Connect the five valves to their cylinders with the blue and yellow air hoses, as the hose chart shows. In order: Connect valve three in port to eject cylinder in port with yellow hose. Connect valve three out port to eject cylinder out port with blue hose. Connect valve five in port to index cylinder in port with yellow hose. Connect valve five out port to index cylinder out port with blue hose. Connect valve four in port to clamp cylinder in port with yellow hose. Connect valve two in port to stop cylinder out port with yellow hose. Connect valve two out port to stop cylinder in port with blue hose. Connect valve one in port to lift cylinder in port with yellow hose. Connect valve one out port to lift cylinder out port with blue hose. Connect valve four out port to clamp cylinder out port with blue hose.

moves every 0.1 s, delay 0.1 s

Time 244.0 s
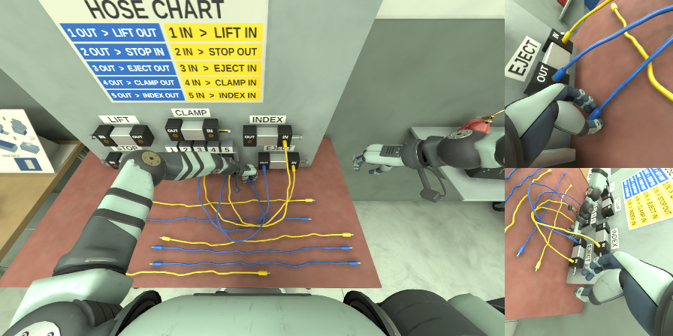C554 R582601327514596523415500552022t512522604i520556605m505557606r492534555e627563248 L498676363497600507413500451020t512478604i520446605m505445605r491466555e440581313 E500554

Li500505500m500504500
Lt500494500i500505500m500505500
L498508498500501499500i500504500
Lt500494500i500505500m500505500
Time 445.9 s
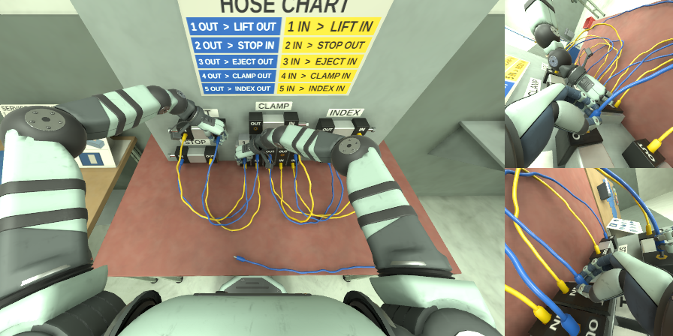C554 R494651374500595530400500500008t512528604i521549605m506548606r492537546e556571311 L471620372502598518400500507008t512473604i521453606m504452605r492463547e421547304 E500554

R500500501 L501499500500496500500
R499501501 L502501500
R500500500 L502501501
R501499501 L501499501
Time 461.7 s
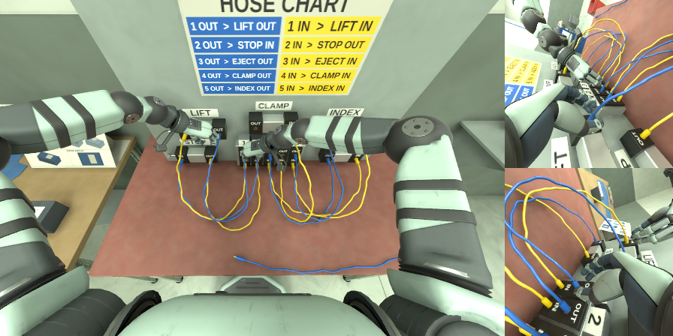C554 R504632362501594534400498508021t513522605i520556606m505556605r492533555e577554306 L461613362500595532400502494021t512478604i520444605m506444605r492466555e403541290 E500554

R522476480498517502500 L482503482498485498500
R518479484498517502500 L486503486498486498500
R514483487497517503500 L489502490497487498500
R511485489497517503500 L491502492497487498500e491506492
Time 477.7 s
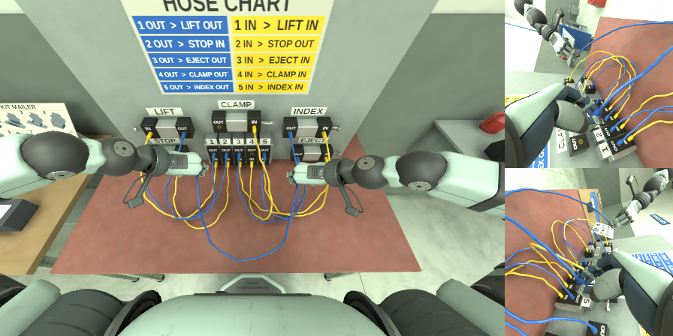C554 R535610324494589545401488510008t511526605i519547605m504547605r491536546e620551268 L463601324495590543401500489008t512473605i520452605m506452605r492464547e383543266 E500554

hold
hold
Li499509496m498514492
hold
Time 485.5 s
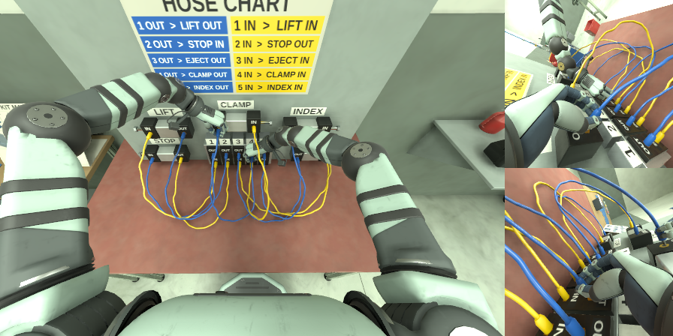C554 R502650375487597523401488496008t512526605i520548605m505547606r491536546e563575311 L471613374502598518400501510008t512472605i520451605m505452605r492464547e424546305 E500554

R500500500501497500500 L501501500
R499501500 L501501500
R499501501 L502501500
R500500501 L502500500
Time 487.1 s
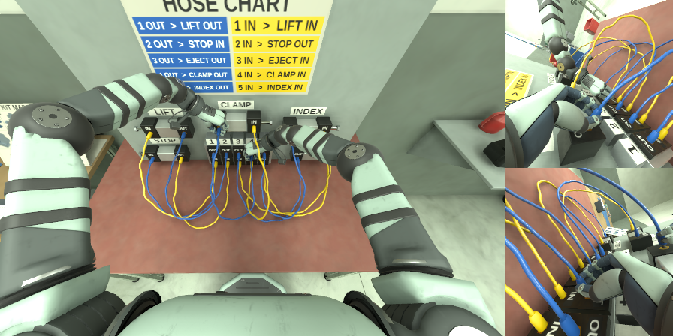C554 R502650377487596526401488492008t513527605i519548605m505547606r491536546e561576311 L472613376503598521401500510007t513472605i521451605m504452605r492464547e425546306 E500554

R502498505504501500500t503530486i498483492m499485491 L501498504504500500500
R502499505504501500500t501530486i500484493m498486492 L500498505504500500500
R502499505503501500500 L500498505504500500500
R503499506502501500500m500486492 L500498506
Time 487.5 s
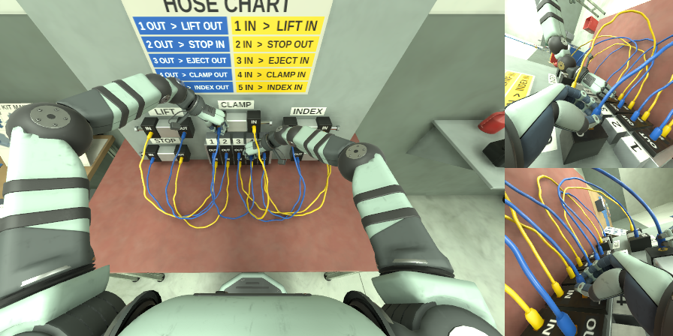C554 R502649379487594530401489492007t515528605i519548605m502545605r491536546e562576312 L472613378503597526401500511007t513471604i522451605m504452605r492464547e424546306 E500554

R502500504t499530486i496483492m503485492
R502500502500500500500 L500498503
R501501500498500500500t497530486i495483492m501487493 L500499502499499500500t499472487m500515492
Rm499488493
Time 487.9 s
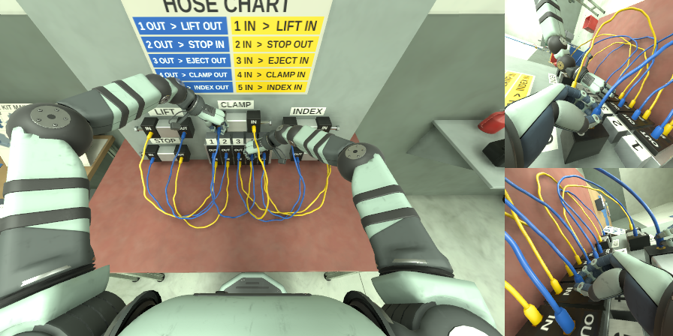C554 R502649379487594530401489492007t516527605i522548605m505546605r491536546e561576312 L472613378503597526401500511007t514471604i522450606m504452605r492464547e424547306 E500554

hold
Rt497529486i502484493m502486492
Lm498516491
R502500501t498522491i501487495m502488494 Lt499478491i497509496m498513493
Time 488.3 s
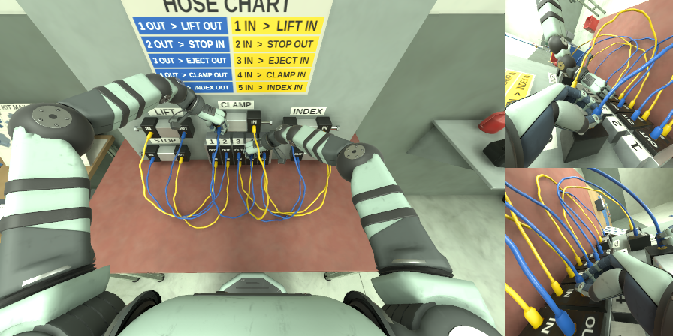C554 R502649379487595529401489492006t515528605i519548605m503545605r491536546e561576312 L472613378503597525401500510007t514471605i522451605m506452605r492464547e425547306 E500554

R501500499t498509497i496496498m500496498 L500498500t499492498i499503499m500504498
R500500497t500501500i493501500m499500500 L500499498t500501500i500499500m501500500
R500501497501502500500t499500500i495501500 L500499497502499500500m501499500
R501501496502503500500i498501500m499501500 L500500497504497500500i500499500
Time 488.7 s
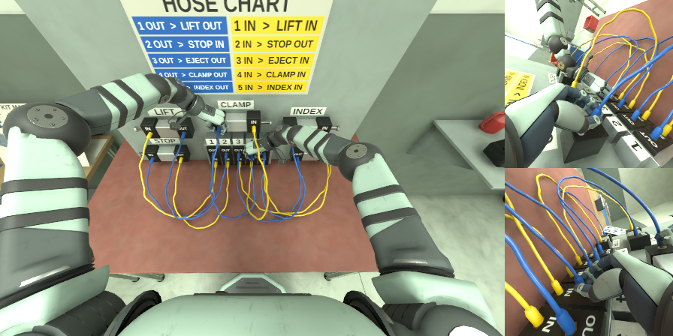C554 R502650378487595530401489492010t515526605i516549605m502546605r491536546e562576311 L472613377503597526401500510011t514474605i522449605m506451606r492464547e424546305 E500554

R501502495503505500500t500500499i499501500 L500501495506495500500t500500499i500499500m500499500e487502495
R501502494503506501500t500498500i500504500m499504500r500500501 L500501494507494500500t500502500i500497500m500497500e485503494
R501501495502505501500t499496499i501506500m500508500r500499503 L499500495505495500500t500505499i500495500m500493499r500501502
R500501496501503500500t499498499i503505500m502508499r501498505 L500499497503497500500t499504500i499497500m499494499r500502505
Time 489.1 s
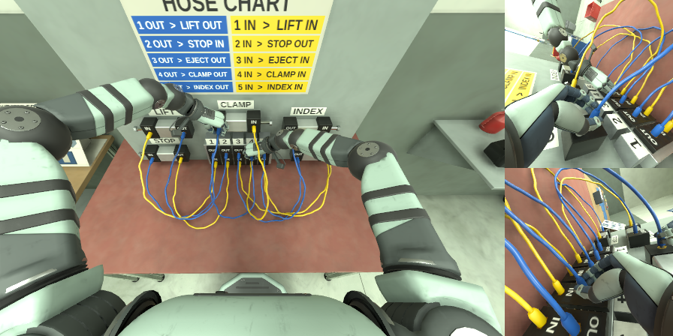C554 R502650377489593535401488499014t515524605i514552605m501550606r491536547e566574310 L471613376501594534400500503015t514475605i522447605m507448606r492464547e418545302 E500554

R500500498501501500500i504502500r501498506 Lt499501500m499497500r500502506
Rt499501500m502501500r500499505 Li499500500m499500500r500501505
Ri503500500m502499500 Li499500500r500500504
Rr500500502
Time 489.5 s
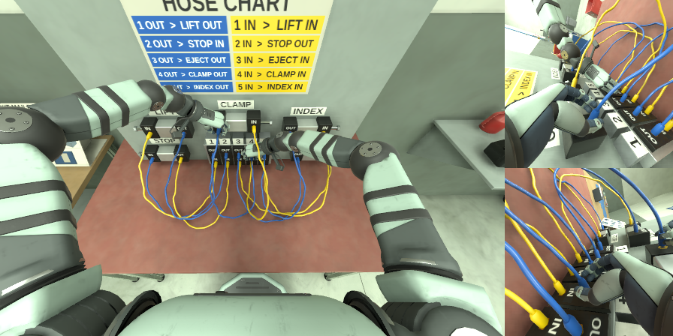C554 R502650376489593536401488501020t513523604i518555605m504556605r491534554e567574310 L471613376500593536400500501020t513477604i521445605m506444605r492466553e416545301 E500554

Rt499501500i501499500m501500500 Lt500498500i499503500m500502500
R501498499t499505500i500495500m501496500 Lt500495500i500506500m500505500
R502498500i500495500 L500500499i500506500
R502499500t500504500i500495500m500496500 Lt500495500i500506500m500505500
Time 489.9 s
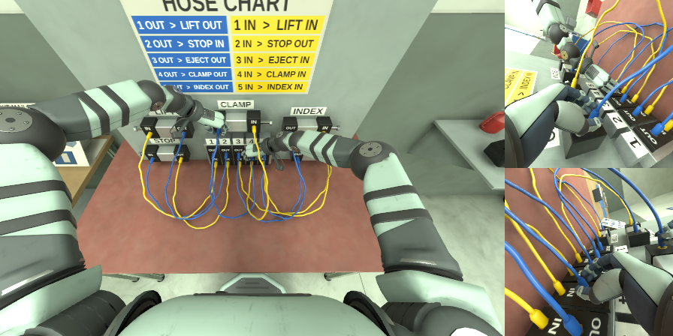C554 R502650377489593536401488501015t513525604i520552605m505553605r492534555e567574310 L471613376500593536400500501013t513474605i520449606m505447605r492466555e416545301 E500554

Rt500498500i500495500m500496500 Lt499495500i500506500m500505500
Ri500499500m500496500 Lt500492497i499504498m500503498
Rt501515495i499494497m500495497r500500499 Lt502478491i497511495m499509495r500500498
Rt503529488i498487494m499489494r500500498 Lt505466481i496516491m499515491
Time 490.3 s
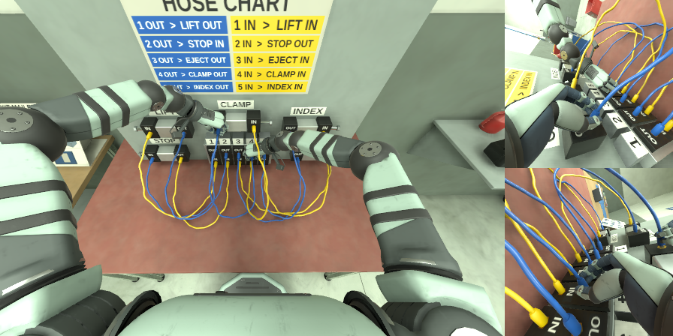C554 R502650377489593536401488501010t513526604i520549605m506549605r492534555e567574310 L471613376500593535400500501008t513471604i520452606m506450605r492466555e416545301 E500554

Rt505537480i497482491m499484491 Lt505465480i496518491m499517491r500500497
Rt505535481r500500498 L501498499i497520490m497518490
R500498500500500500500i497481491m500484491r500500498 Li496519491r500500498
R502497502500500500500i501479490r500500498 L500498501t505466480i495519491r500500498
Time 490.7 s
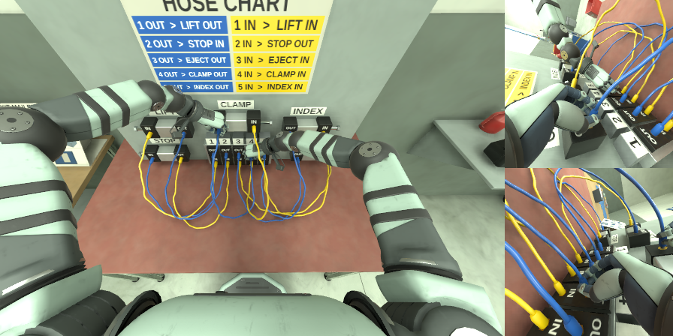C554 R502650377489593535401488500007t511529604i515549605m501549604r492534553e567574311 L471613376500593536400500501006t512469604i520452605m505450605r492466552e416545301 E500554

R503498503500499500500r500500498 L500499502500501500500i496520491r500500498
R502499503500498500500t504534481i497481491m497485492r500500498 L500498503500502500500
R501499504 L500498504500502500500r500500498
R501499504501499500500r500500498 L500499504
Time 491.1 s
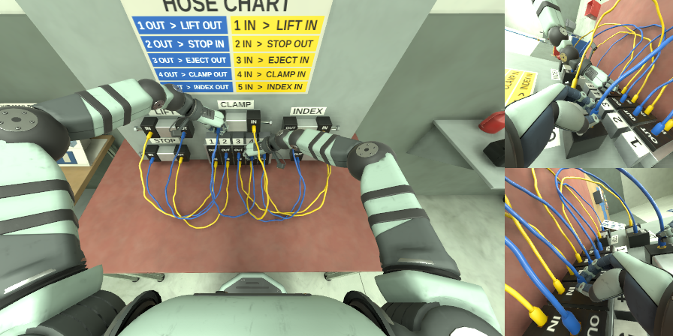C554 R502650378488593535401488498007t514529604i522548605m507549604r492534550e566575312 L471612377501594535400500503006t513470604i521452606m507450605r492466549e417546303 E500554

Ri494483492r500501498 L500500504
Lm496519490r500499499
hold
Rt504537479i492483492m497483491r500501499
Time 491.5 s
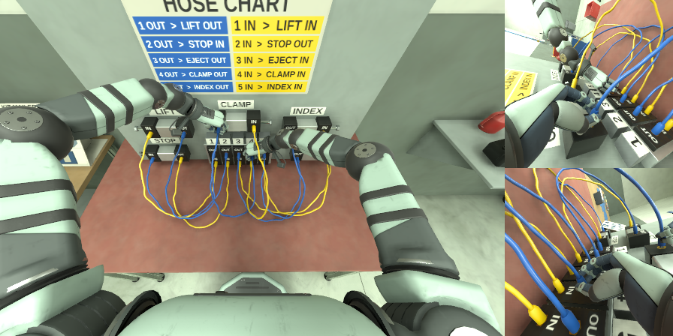C554 R502650379488593535401488497007t515529604i525547605m507549604r492535548e565575312 L471613377501594535400500504006t514469604i521452606m507450605r492466548e418546303 E500554

hold
R500499504 L500500504t504465480i495521490r500499499
R501499506500501500500i495479491 L500500505501501500500
R502499507 L500499507
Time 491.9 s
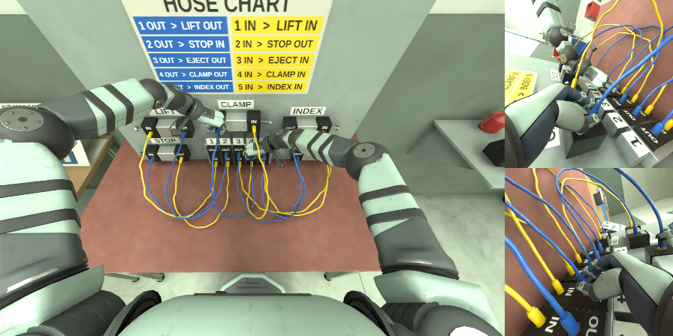C554 R502650379488593535401488497007t515530604i520550606m506549604r492536547e565575312 L471613378501594535400500504006t514469604i521452606m507450605r492465547e418546304 E500554

R502499508 L500499508
R502500509501500500500 L499500508501500500500
R503500509
L499500508
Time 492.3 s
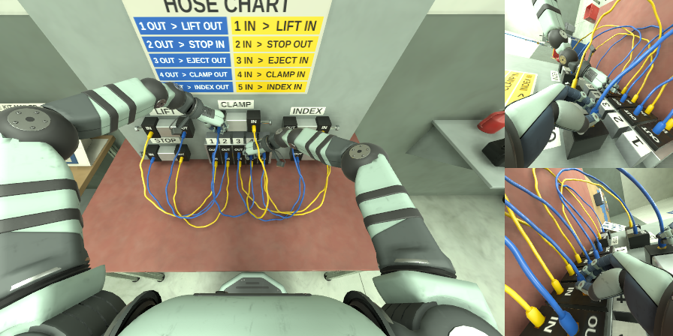C554 R502650380488593534401488496007t517530604i522550606m506549605r492536547e563576313 L471613379502594535400500506006t515469604i521451606m507449605r492464547e419547305 E500554

hold
Ri494477489
hold
R503500509501501500500 L498500508501500500500
R504500509501500500500
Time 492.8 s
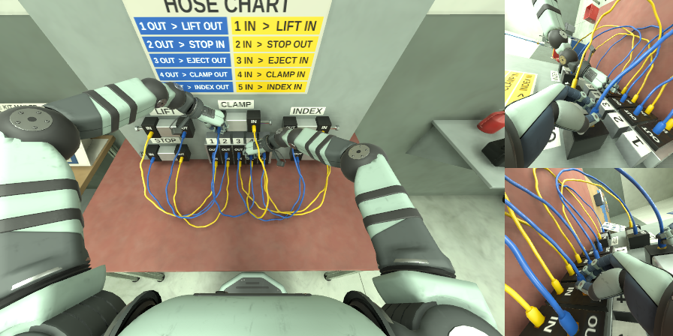C554 R502650380488593534401488496007t517530604i521550606m506549605r492536547e563576313 L471613379502594535400500506006t515469604i521451606m507449605r492464547e420547306 E500554

R505499510501499500500 L498500509501500500500
R506499511501499500500 L498500511501500500500t502467480
R506500512 L498500511501500500500
R505500512502500500500 L498500511t503466480
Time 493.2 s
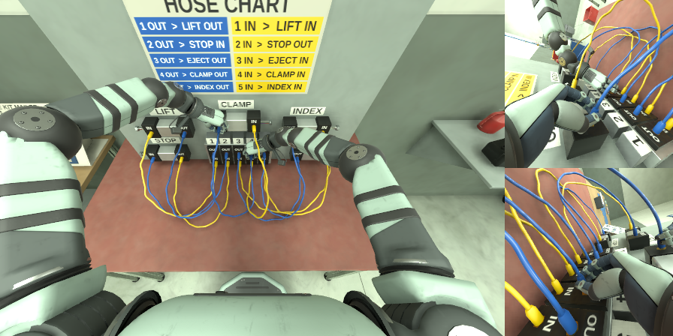C554 R502650381486593533401488493007t517531604i521550606m506549605r492536547e562577314 L471613380502594534400500508006t515469604i521451606m508449605r492464547e421547307 E500554

R505500512 L498500512
hold
R505500512501502500500
hold
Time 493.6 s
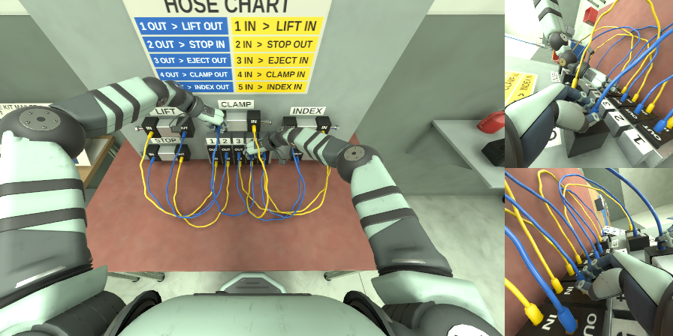C554 R502650381486593534401488491007t517531604i521550606m506549605r492536547e561578313 L471613381503594534400500508006t515468604i521451606m508449605r492464547e421547307 E500554

hold
L498500508
hold
R504500507 L498500507
R503500504 L498500504
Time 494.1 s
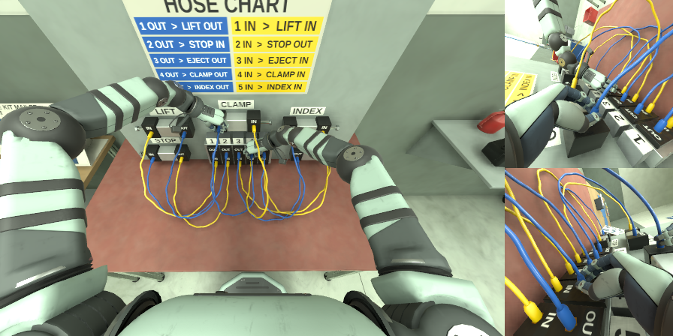C554 R503650381486593533401488492007t516531604i521550606m506549605r492536547e561577313 L471613381503594534400500508006t516468604i521450606m508449605r492464547e421547306 E500554

R502500501 L499500501501499500500
R502500499 L499501498
R502499497 L500501497
R502499496 L500500496
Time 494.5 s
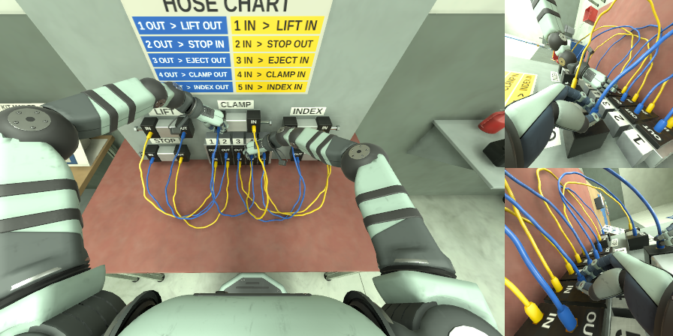C554 R502650379486593534401488492006t515531604i521550606m506549605r492536547e563576311 L471613378503594535400500508006t515468604i520451606m507449605r492464547e419546304 E500554

R501499496 L500500496500500500500
hold
Ri495479490
hold
hold
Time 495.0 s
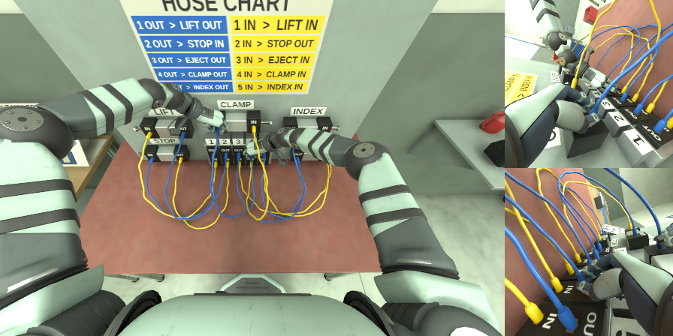C555 R502650378486593534401488493006t515531604i521550606m506549605r492536547e565575310 L471613377503593536400500508006t514468604i520451606m507449605r492464547e418546302 E500554

R501499498t502523490i496487495m499489495 L500500497t504467481i496521490m497519490
Rt500504499i499498499m500498499 L500500498t501480491i498511495m498511495r500501503
R501498498t500499500i500501500m500501500 L500499498t500500499i500498498m499499499r500501504
R502497498 L500497498t499510501i500492499m500494500r500503506
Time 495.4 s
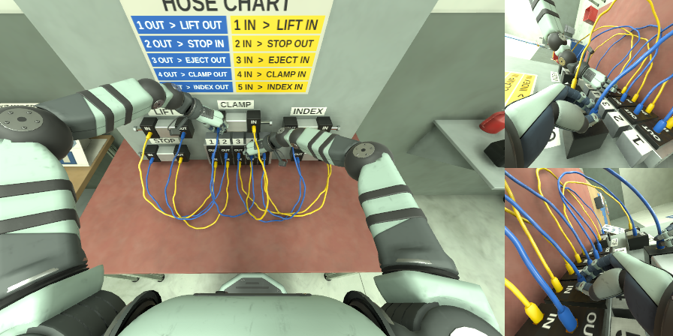C554 R503649378486593534401488493009t514529605i521551606m506550606r492536547e565575310 L471613377503593535400500508007t513469604i520451606m506448605r492465549e418546302 E500554

R502493495i500501500e504499499 L501493495t499511501i500491499m499494500r500501506
R503488491t500500499m500500499e509493499 L501487491t500511501i500493500m500494500
R503485485t500496499i500503499m500504499e513488499 L500481484t500504500i500497500m500498500
R503487480t499493500i499507499m500507500r500499503e516488496 L500479478i500500501
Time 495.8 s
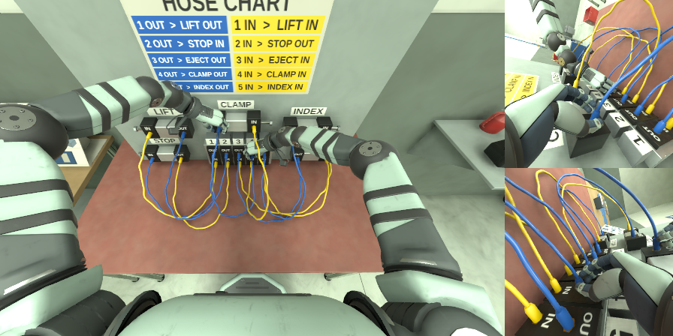C555 R503647377486593534401488493010t515529604i521552606m506551605r492536547e568572310 L471610376503594535400500508024t512479604i520442605m505442605r492466555e417544300 E500554

R503491472t499493501r500498505e522490496 L499484475t500499500i500501500m500501500
R504495464i499503500m499503501r500498505 L496491475
R506498457t499498500m499501500r500499505 L495494474
R509498455t499499500 L494495472500499500500
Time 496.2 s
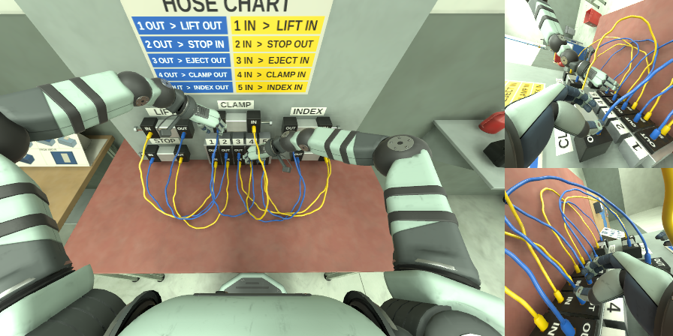C554 R505643363486593535401488493024t514522605i520558606m506558605r492534552e581566307 L469604365503593536400500508025t513479604i520442605m505442605r492466555e408538292 E500554

R515496457 L491495471499497500500e480500483
R522493460r500500501 L488494471499496500500
R530491467e535494479 L486495473499495500500
R536490474 L485496476499494500500
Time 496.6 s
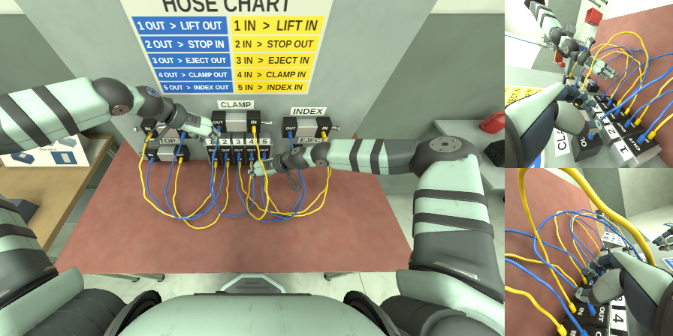C554 R511642347486593535401488493025t513521604i520558606m505558605r492533555e592562301 L465602354501594535400500504024t513479604i520442605m505442605r492466555e400538286 E500554

R539488478 L484497478499492500500
R538485478499501499500 L481498478498491500500
R531477479499504499500 L477498479498491500500
R524469481499507499500 L475498480499492499500
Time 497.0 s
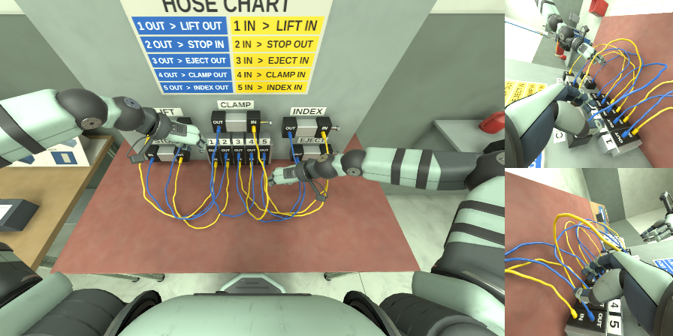C554 R527637336487593534401488494025t513521604i520558606m505558605r492533555e607558289 L457601344497594533400500492024t513479604i520442605m505442605r492466555e391539276 E500554

R518463483498509498500 L474499482499492499500
R514459485497511498500 L474499485498492500500
R518460488497512498500e514490472 L473500487498492500500
R525465491497512498500 L472501488499491500500
